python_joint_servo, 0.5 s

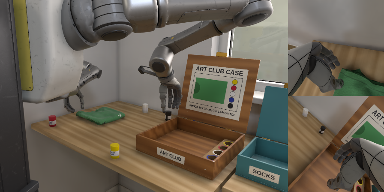R joints 75 80 -93 129 -140 65 -82, 500 -310 173, 0 0 -100, 97 -26 0, 56, tips 13 15 134, 25 87 135, 6 87 135, -11 87 132. L joints 46 -11 23 60 -36 -107 112, 680 232 59, 14 -29 -95, 42 -85 32, 36, tips 14 -25 134, 25 -77 135, 7 -77 135, -11 -77 131. Torso joints 790. Base. Camera -483 -493 471, 93 27 -25, 29 -96 2
right.servo_j([1.314, 1.392, -1.632, 2.249, -2.437, 1.136, -1.426])
right.gripper.move(0.056)
right.move_thumb(0.013, 0.015, 0.134)
right.move_index(0.025, 0.087, 0.135)
right.move_middle(0.006, 0.087, 0.135)
right.move_ring(-0.011, 0.087, 0.132)
left.servo_j([0.799, -0.196, 0.398, 1.049, -0.628, -1.864, 1.949])
left.gripper.move(0.036)
left.move_thumb(0.014, -0.025, 0.134)
left.move_index(0.025, -0.077, 0.135)
left.move_middle(0.007, -0.077, 0.135)
left.move_ring(-0.011, -0.077, 0.131)
torso.move(0.790)
base.move(0.000, 0.000, 0.000)

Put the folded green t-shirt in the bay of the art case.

right.servo_j([1.313, 1.393, -1.632, 2.249, -2.438, 1.135, -1.426])
right.move_index(0.025, 0.086, 0.135)
left.servo_j([0.820, -0.227, 0.382, 1.008, -0.630, -1.847, 1.976])
left.move_thumb(0.015, -0.025, 0.134)
base.move(0.001, 0.008, 0.034)
